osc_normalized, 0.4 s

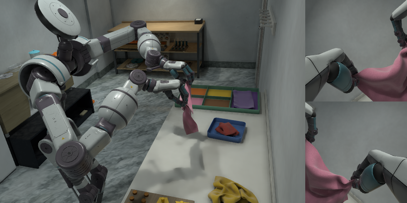R 702 -117 404, 49 9 -87, 85 15 50, 0, tips 19 50 153, 32 65 156, 6 56 152. L 706 116 404, 55 -15 -82, -79 21 -57, 0, tips 21 -55 150, 28 -69 154, 6 -65 152. Base. Camera 842 -1306 1024, -21 87 -45, 98 20 -7

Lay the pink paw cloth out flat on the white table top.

[0.000, 0.000, 0.000, 0.000, 0.000, 0.000, 0.80, -0.028, -0.288, 0.092, 0.011, 0.242, 0.070, -0.004, 0.134, 0.039, 0.000, 0.000, 0.000, 0.000, 0.000, 0.000, 1.00, 0.000, 0.000, 0.000, 0.000, 0.000, 0.000, 0.000, 0.000, 0.000, 0.000, 0.000, 0.000]
